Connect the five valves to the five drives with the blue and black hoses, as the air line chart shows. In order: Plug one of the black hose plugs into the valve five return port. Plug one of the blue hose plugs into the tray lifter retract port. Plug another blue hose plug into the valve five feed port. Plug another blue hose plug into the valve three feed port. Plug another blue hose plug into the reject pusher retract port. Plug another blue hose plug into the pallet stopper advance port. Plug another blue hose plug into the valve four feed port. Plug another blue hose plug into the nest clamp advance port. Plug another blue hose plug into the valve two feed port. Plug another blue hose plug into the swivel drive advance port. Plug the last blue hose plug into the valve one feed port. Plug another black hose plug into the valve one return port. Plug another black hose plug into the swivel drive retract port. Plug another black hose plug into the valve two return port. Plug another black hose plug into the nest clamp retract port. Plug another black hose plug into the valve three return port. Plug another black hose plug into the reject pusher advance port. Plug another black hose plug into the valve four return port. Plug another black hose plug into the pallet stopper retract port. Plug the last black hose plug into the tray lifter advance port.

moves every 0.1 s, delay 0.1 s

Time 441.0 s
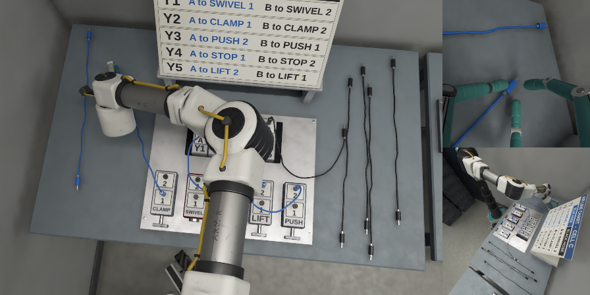C576 R423763370479570568573464559026t500480700i516510699m483509700e506659293

R494507505t500501500i499499500
R494510506500501500500t500505499i494496498m507497498
R496509504500501500500t500501501i499500501m501500501
R499507502t500502500i497499500m503499500
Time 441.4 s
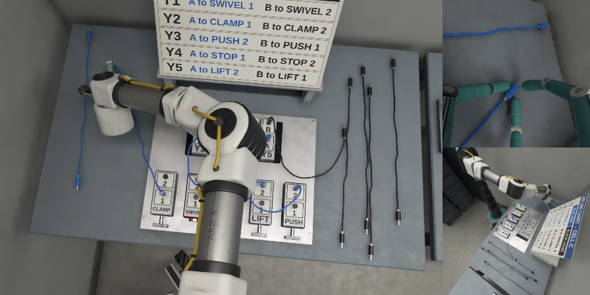C576 R422765372480570569573464558018t500484699i513507698m487507698e503660293

R500505500i500500501m500500501
R500503498t500504499i496497499m504497499
R501503497t500505499i494496498m506496498
Rt500499501i501500500m499500500
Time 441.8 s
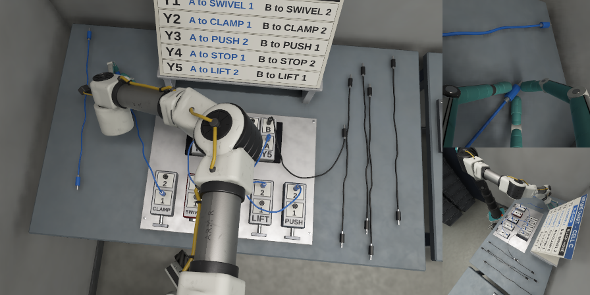C576 R422767373480569569574464557013t500487698i511506699m489507699e502662293

R501502498m498501501
Rt500496502m497500501
Ri499500501
Rt500501500i496498499m503497499
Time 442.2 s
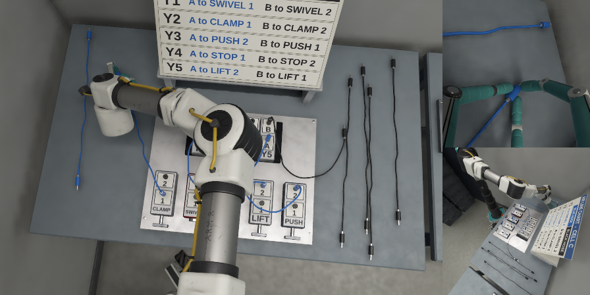C576 R422767373480569569574464557014t500488699i512507699m488508699e502662293

Rt500503499i494496498m506495498
Ri495497498
Rt500503499m506495498
hold
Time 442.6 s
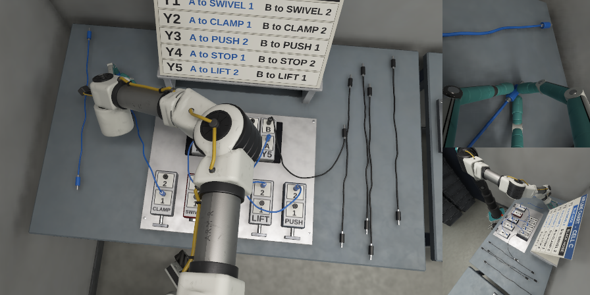C576 R421767373480569569574464557008t500489698i507504698m490508699e501662293

Rm505494498
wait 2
R502499499
R502497499
R502494498
R501490497
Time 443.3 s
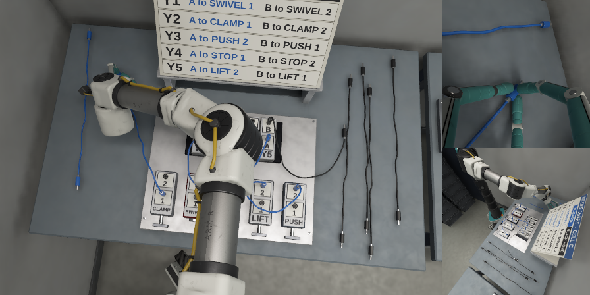C576 R422767373480569569574464557008t500489698i507504698m490507699e502662293

R502484494t500502500i500501501m503495499
R506480490
R512474484
R517469479i500499499m503496498
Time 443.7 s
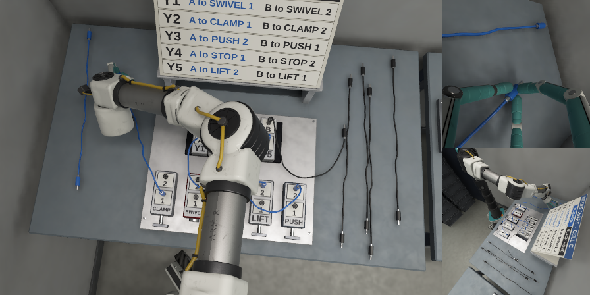C576 R423762371480570569574464557009t500488699i507504698m490507699e505660293

R521466476499500500500
R525468474
R528471475
R530473476499499499500e540485486
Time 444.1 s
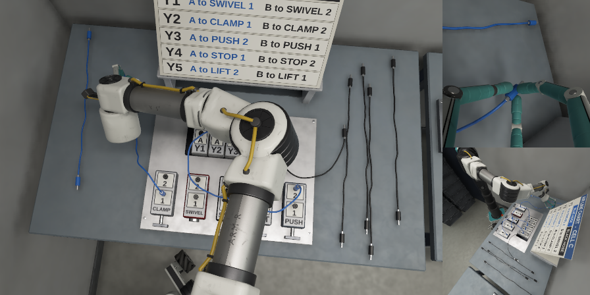C576 R431752363480570569574465558008t500488699i507504697m490507699e517654290

R532473477499499499500
R532473476
R532474476
R531474476499500500500
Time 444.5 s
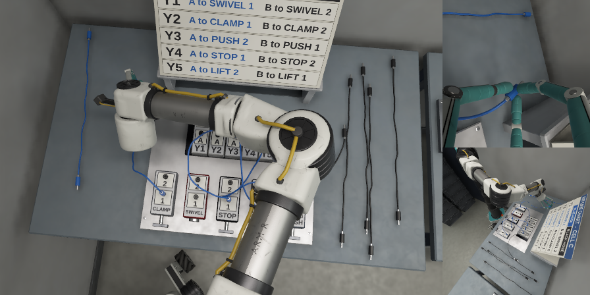C576 R442743356480571568573465559008t500488699i507504697m490507699e531650285

R530474475498499500500
R531474474
R532475474
R534477476499500499500
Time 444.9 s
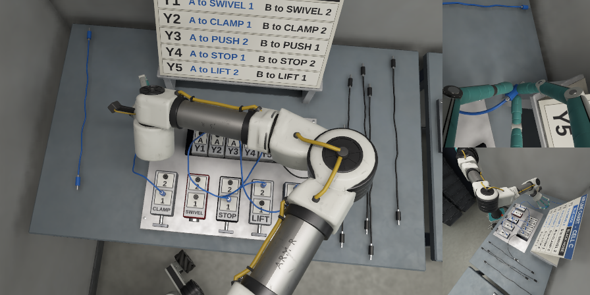C576 R452735348479572566572466560008t500488699i507504697m490507699e545647277

R537483478499500499500
R540489480
R542492481
R543494481
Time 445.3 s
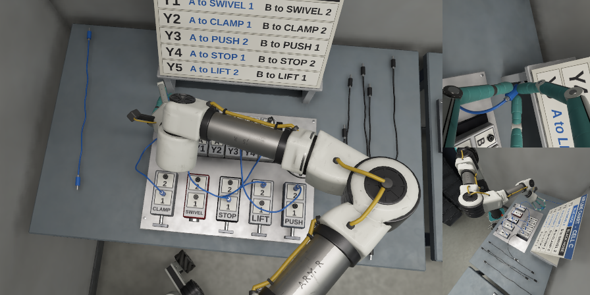C576 R465730341480573566572466560008t500488699i507504697m490507699e558647266

R542497480t500504498m502497499
R539502479
R531512477502500500500
R522522476504501501500
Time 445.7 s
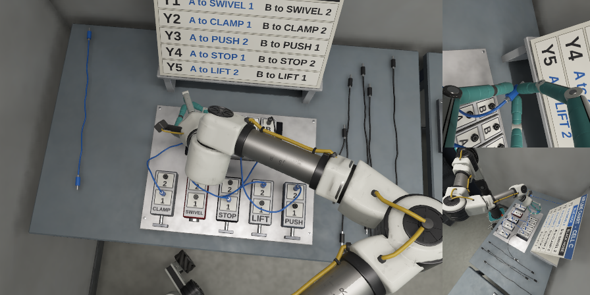C576 R480730334480572566572466560008t500488698i507504697m489507699e569646252

R514531475506502501500
R509535476506502502500
R506535477505502502500t500502500m504497499
R505532480504502501500
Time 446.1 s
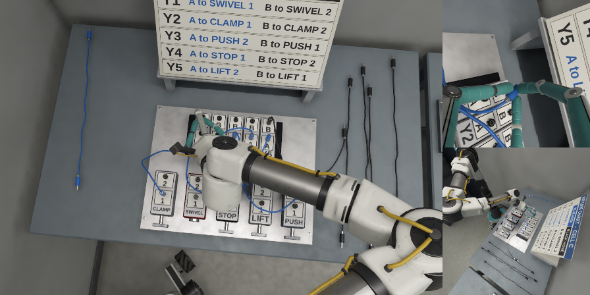C576 R485740327480568571574463557008t500489698i507504697m489507699e572646246

R504524485e510541476
R501518489e512550466
R499511492
R496506494500499501500e505526482
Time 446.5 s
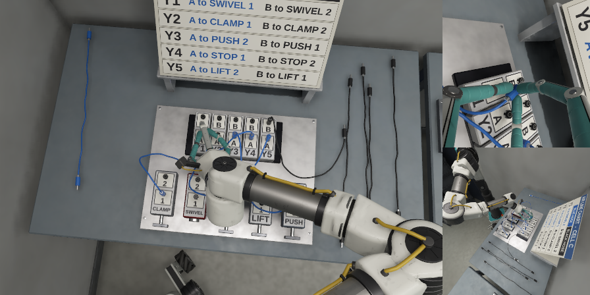C576 R487748323481566573575462554008t500488699i507503697m490507699e574655242

R496504496
hold
hold
hold
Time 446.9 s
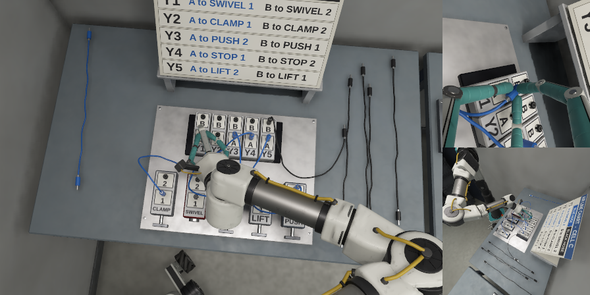C576 R486749322480566573575462555008t500488699i507503697m490507699e575661238

R498502501e499504499
R497506503e499509499
R498508503e499514496
R498509501e500517492
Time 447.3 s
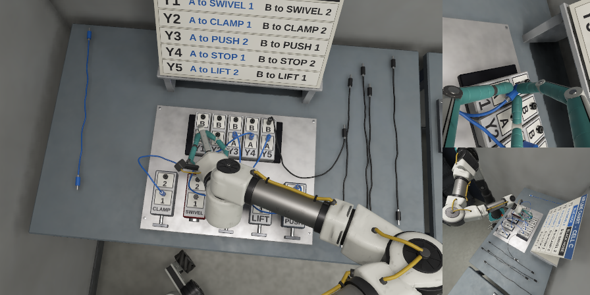C576 R486751322480566573575462555008t500488699i507503697m490507699e575662238

R498507499e500516490
R498505498t500503499i499500500m504496498e500513491
R499505498t500501500i501501501m502497499e501510492
R500505498t500497500i504503501m497499500
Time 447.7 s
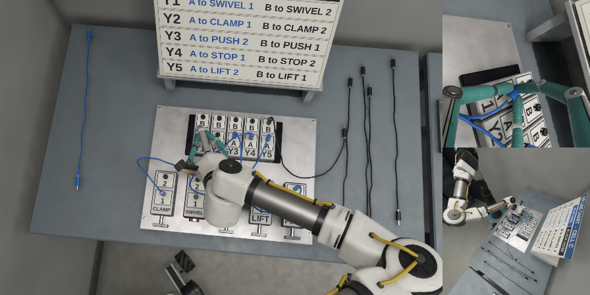C576 R485753323480565573575462555008t500489699i507504698m491508699e574668236

R500505498499500500500t500495501i506504502m495500501e501505495
Rt500495501i505503502m494500501
hold
Ri501500500
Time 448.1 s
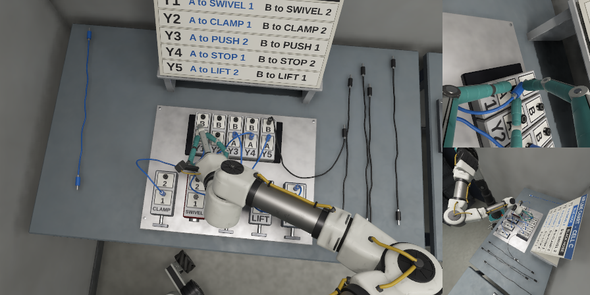C576 R485754322480566573575462555018t500485699i515509700m487508700e574670234

Rt500496501
hold
hold
Rt500495501m497501500
Ri500500499
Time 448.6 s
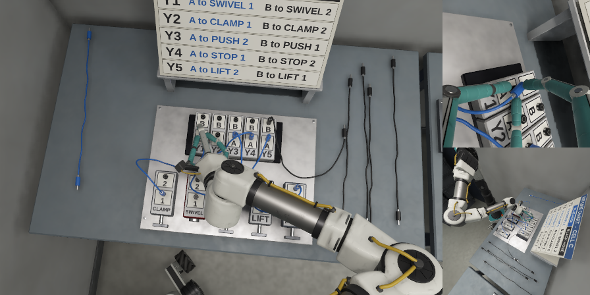C576 R485754322480566572575463555019t500485699i516509700m487508699e574670234

Rt500494501m497501500
R499500500i499500500
R498500501t500502501i496498501m502498501
hold
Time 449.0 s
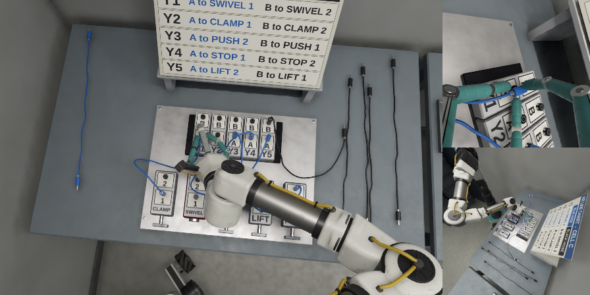C576 R485754322480566572575463555020t500484699i515509699m486509699e574670234

Rt500504501i495497500m503498501
Rt500505500i494497500m505497500
R500499499t500504499i494497498m505496498
R499498500t500511496i486492494m514491494
